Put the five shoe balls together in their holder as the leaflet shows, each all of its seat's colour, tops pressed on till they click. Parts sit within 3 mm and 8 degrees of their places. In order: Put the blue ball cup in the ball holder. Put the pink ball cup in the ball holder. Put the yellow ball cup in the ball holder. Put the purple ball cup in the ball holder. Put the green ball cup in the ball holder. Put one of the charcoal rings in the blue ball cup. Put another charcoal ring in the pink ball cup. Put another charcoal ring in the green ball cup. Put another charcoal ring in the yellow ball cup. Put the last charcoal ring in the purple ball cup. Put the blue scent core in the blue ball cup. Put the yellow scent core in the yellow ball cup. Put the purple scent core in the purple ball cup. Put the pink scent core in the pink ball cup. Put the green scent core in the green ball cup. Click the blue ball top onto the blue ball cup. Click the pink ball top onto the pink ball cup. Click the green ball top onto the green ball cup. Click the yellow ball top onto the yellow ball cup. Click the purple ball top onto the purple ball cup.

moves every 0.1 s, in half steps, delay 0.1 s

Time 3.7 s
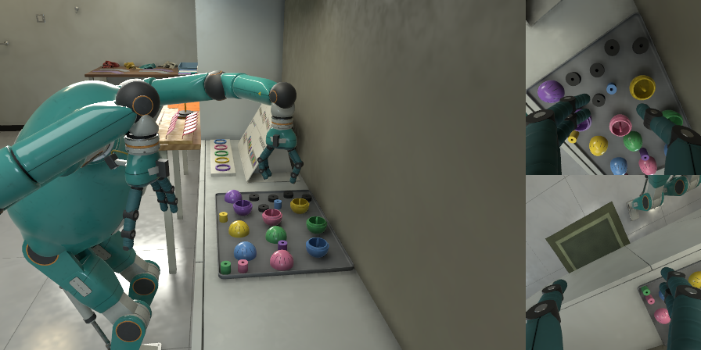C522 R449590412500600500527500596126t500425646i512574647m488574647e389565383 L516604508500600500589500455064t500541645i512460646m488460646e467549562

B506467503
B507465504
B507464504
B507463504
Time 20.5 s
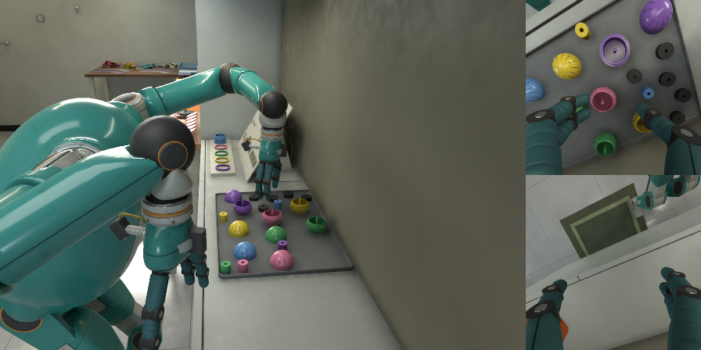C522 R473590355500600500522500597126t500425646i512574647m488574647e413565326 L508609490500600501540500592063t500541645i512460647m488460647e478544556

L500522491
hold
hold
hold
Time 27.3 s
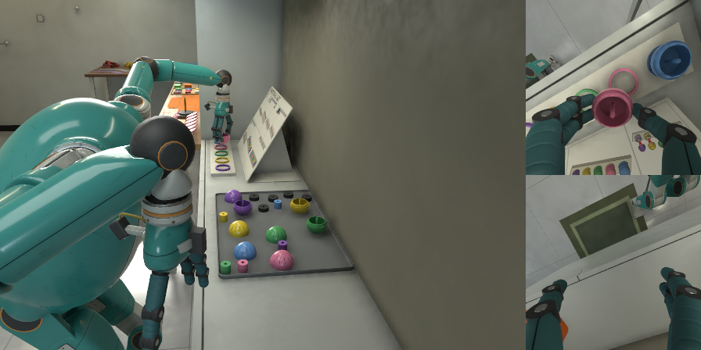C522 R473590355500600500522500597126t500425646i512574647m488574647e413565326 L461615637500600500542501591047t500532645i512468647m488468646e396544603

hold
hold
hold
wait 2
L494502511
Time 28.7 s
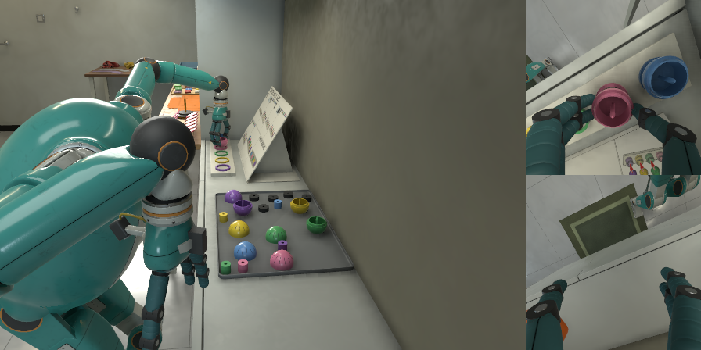C522 R473590355500600500522500597126t500425646i512574647m488574647e413565326 L458620643500600500542500591047t500532645i512468647m488468646e398544603

L500506500
hold
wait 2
L500502500t500494499i500505499m500504499
Lt500501500i500501500m500501500
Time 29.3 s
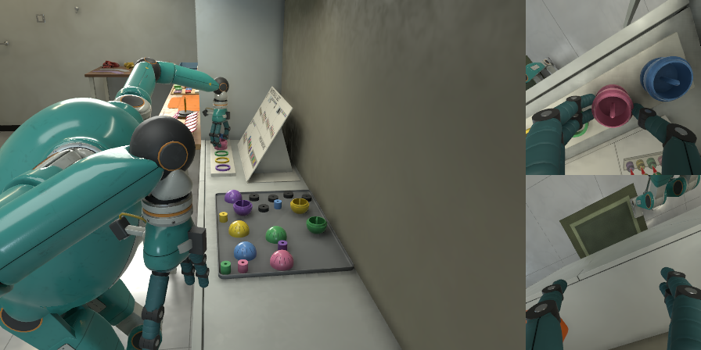C522 R473590355500600500522500597126t500425646i512574647m488574647e413565326 L458621643500600500542500591047t500532645i512468647m488468646e398544603

L500504500t500502500i500498500m500498500
Lt500503500i500497500m500497500
L500502500t500503500i500496500m500496500
L500496500t500506500i500493500m500493500
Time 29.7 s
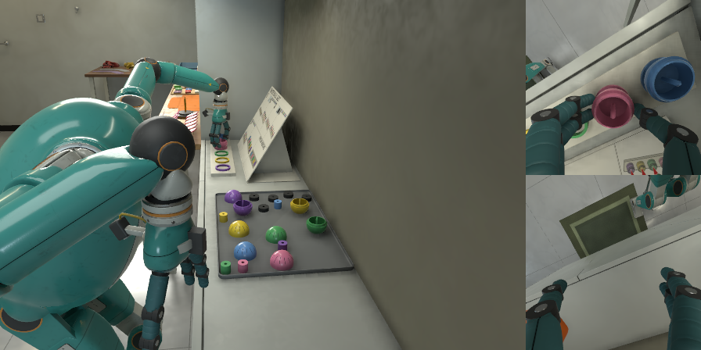C522 R473590355500600500522500597126t500425646i512574647m488574647e413565326 L458622643500600500542500591052t500535645i512466647m488466646e398544603

L498484501i500495500
L497470499m500496500
L500452496e488502499
L507440486
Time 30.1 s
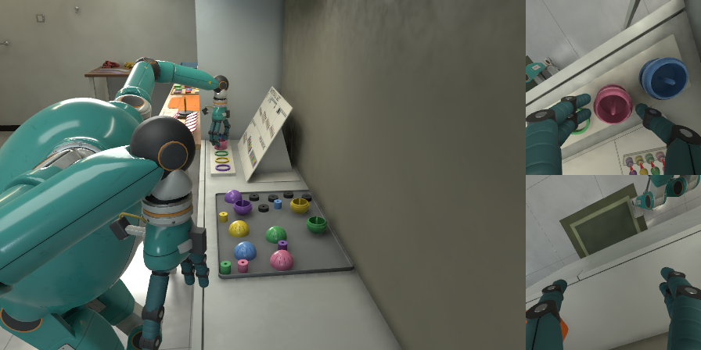C522 R473590355500600500522500597126t500425646i512574647m488574647e413565326 L458617643500600500542500591063t500540645i512461647m488460647e396544603

L521446460
L530460431
L537480413
L538494406
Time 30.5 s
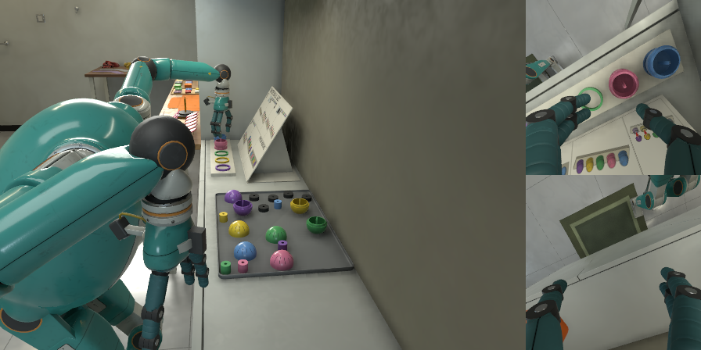C522 R473590355500600500522500597126t500425646i512574647m488574647e413565326 L463606632500600500542500591063t500541645i512460647m488460646e394543602

L536498400
L530498398
L524502399
L522504400
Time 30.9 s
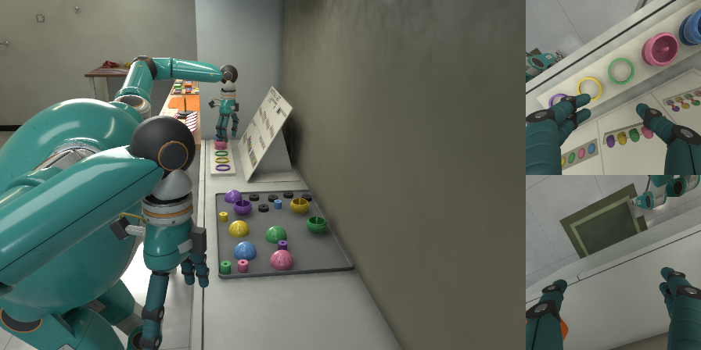C522 R473590355500600500522500597126t500425646i512574647m488574647e413565326 L470606610500600501542499591063t500541645i512460647m488460646e396542603

L524504399
L525502396
L527500395
L528498397
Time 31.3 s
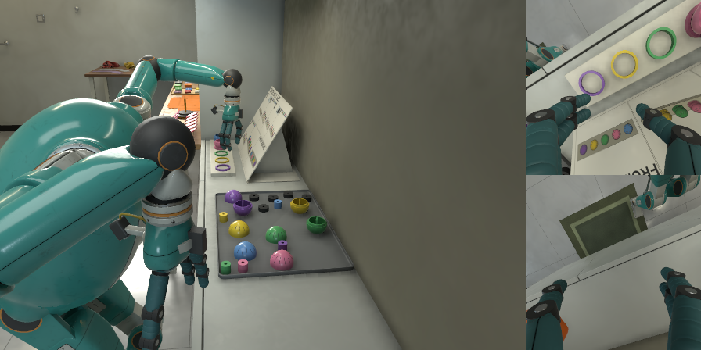C522 R473590355500600500522500597126t500425646i512574647m488574647e413565326 L475606587500600501542499591063t500541645i512460647m488460646e404543603

L526498398
L524498399e566496494
L527496400
L532494402
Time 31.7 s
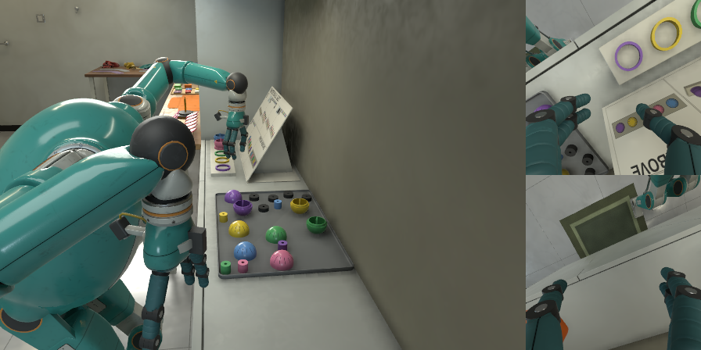C522 R473590355500600500522500597126t500425646i512574647m488574647e413565326 L481606564500600501542499591063t500541645i512460647m488460646e420543602

L533502404
L536502406
L541502407
L547502410e589496455
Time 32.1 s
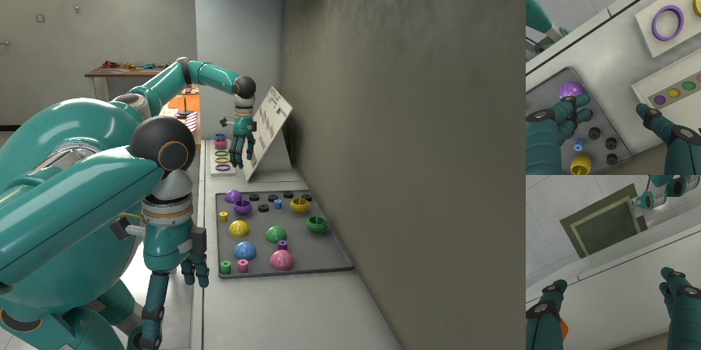C522 R473590355500600500522500597126t500425646i512574647m488574647e413565326 L489606543499600501542500591063t500541645i512460647m488460646e441543595

L557500412
L564500414
L568500418
L571500425499500498500
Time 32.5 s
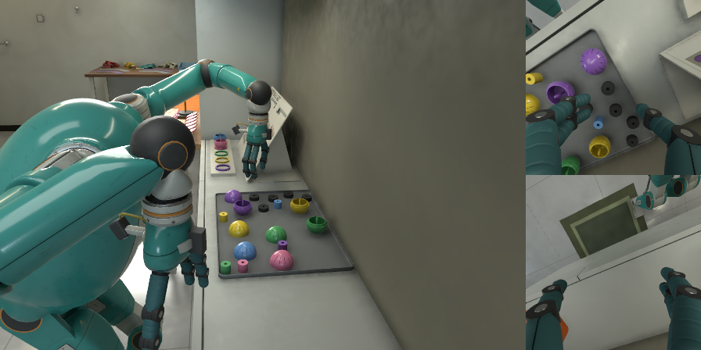C522 R473590355500600500522500597126t500425646i512574647m488574647e413565326 L502606523499600500542500591063t500541645i512460647m488460646e461543581

L580500435
L588504447
L585514459e550512431
L575524468e539516440
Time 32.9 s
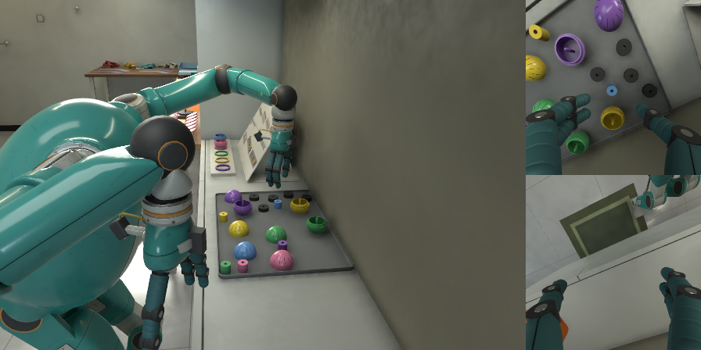C522 R473590355500600500522500597126t500425646i512574647m488574647e413565326 L520607510499600500542500591063t500541645i512460647m488460646e474546565

L551530481e525518462
L523534494
L509524500
hold
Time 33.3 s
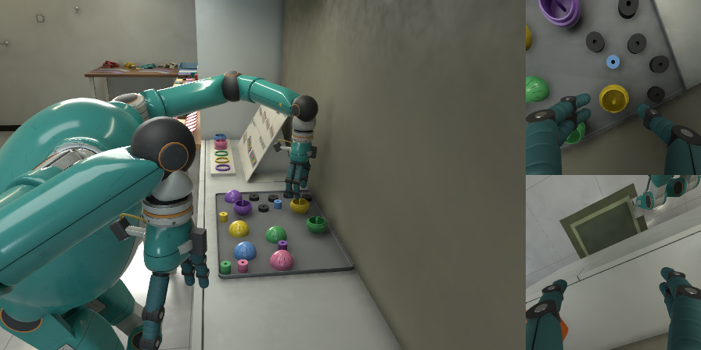C522 R473590355500600500522500597126t500425646i512574647m488574647e413565326 L529613506499600500542500591063t500541645i512460647m488460646e478550559

hold
hold
hold
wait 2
L500514500
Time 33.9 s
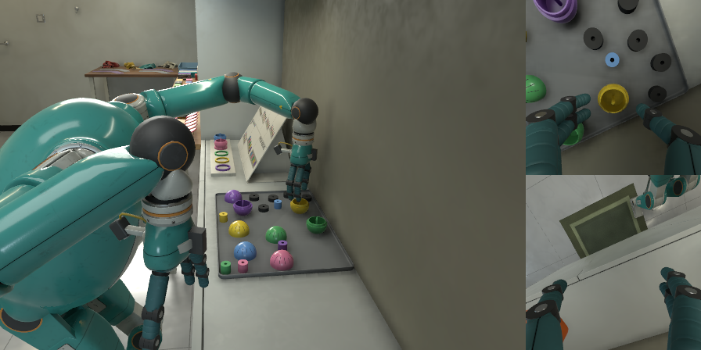C522 R473590355500600500522500597126t500425646i512574647m488574647e413565326 L530614506500600500542500591063t500541645i512460647m488460646e478550560

L501528497
L503534497
L504534498
L500528500
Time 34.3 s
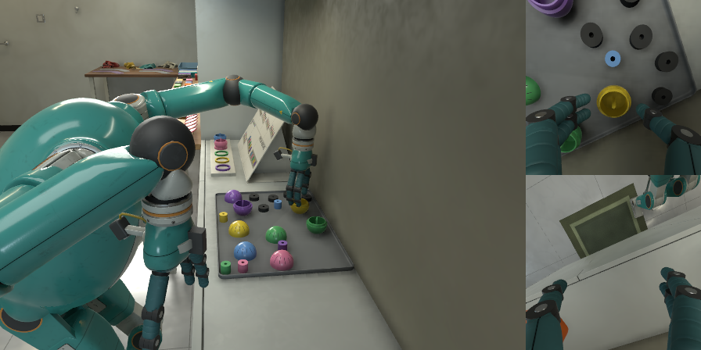C522 R473590355500600500522500597126t500425646i512574647m488574647e413565326 L530619505500600500542500591063t500541645i512460647m488460646e479553559

L499518503
L501510502
hold
hold
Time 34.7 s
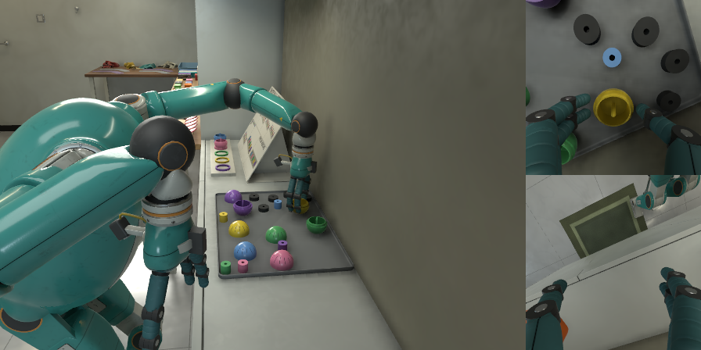C522 R473590355500600500522500597126t500425646i512574647m488574647e413565326 L530623506500600500542500591063t500541645i512460647m488460646e479554559

hold
L500502500t500495500i500505500m500505500
hold
L501502502t500495500i500505500m500505500
L501502502t500495500i500505500m500505500
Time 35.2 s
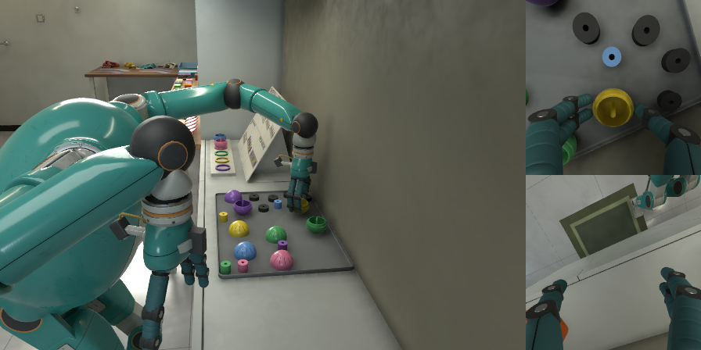C522 R473590355500600500522500597126t500425646i512574647m488574647e413565326 L530623506500600500542500591055t500536646i512465647m488464647e479555559

L501504502t500495500i500505500m500505500
Lt500495500i500505500m500505500
L500500500t500499500i500501500m500501500
L500496500t500495499i500503499m500503499
